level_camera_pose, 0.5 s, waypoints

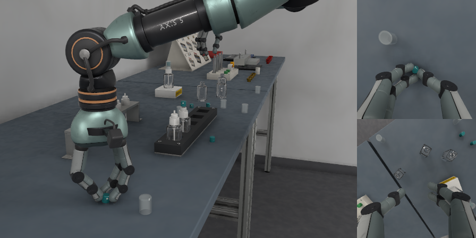R 119 151 1446, 0 100 0, -70 0 -72, 45, tips 0 -32 145, 12 30 146, -12 30 147. L -125 296 574, 0 100 0, -89 0 -45, 0, tips 0 9 145, 12 -13 148, -12 -3 144. Base. Camera 1164, 0 28 96, 100 0 0
R530538611500600500430500428045t500500500i500500500m500500500 L469574394500600500411500455000t500500500i500500500m500500500 B500500500

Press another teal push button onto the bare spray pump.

Ri500499500 L473564404500600500411500455000t500492497i500512495m500501500
